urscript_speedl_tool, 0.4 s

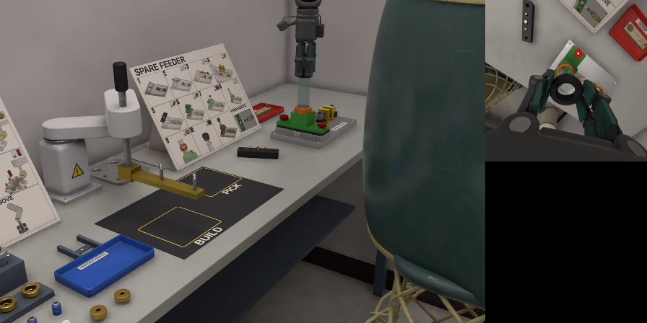R 183 375 1614, 0 100 0, 23 0 97, 50. Base. Camera 1449, 0 38 92, 100 0 0

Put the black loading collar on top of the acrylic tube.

speedl(in_tool([-0.001, 0.000, 0.006, 0.00, 0.00, 0.00]), a=5)
rq_move(164)
set_base([0.000, 0.000, 0.000])
